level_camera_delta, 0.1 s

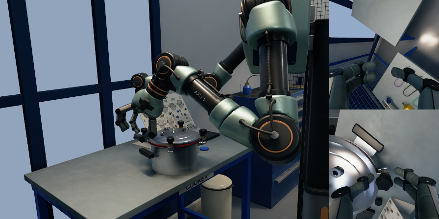R -115 369 1323, 0 100 0, -96 0 27, 40, tips 0 -29 146, 12 29 147, -12 28 146. L -112 237 813, -55 81 19, 77 58 -26, 25, tips 0 22 130, 12 -20 131, -12 -20 130. Base. Camera 556, -1 20 98, 100 4 0

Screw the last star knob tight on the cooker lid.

R501500503500495500501t500499499i500500500m500500500 L500500500t500501500i500500500m500500500 B500500500
